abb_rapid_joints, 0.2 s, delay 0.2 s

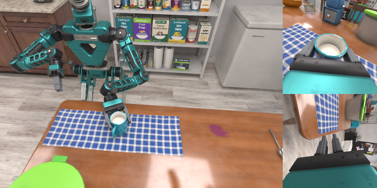R joints 65 36 -64 131 28 -87 154, 476 -58 106, 80 26 -54, 52 14 84, 20. L joints 43 31 -39 94 -18 -73 -117, 654 306 73, 86 46 -24, 47 -88 0, 83. Torso joints 12. Camera 1163 449 761, -72 -6 -69, -9 100 1
T_ROB_R: MoveAbsJ [64.8,35.5,-64.3,131.3,27.8,-86.7,154.1], vmax, fine, tool0;
T_ROB_R: g_MoveTo 19.9;
T_ROB_L: MoveAbsJ [43.0,30.8,-38.6,94.3,-17.8,-72.9,-116.7], vmax, fine, tool0;
T_ROB_L: g_MoveTo 83.4;
Set_torso [11.7];

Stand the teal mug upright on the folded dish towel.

T_ROB_R: MoveAbsJ [64.7,35.5,-64.3,131.3,27.8,-86.7,154.1], vmax, fine, tool0;
T_ROB_L: MoveAbsJ [42.5,30.8,-38.7,94.3,-18.2,-72.7,-116.3], vmax, fine, tool0;
T_ROB_L: g_MoveTo 66.0;
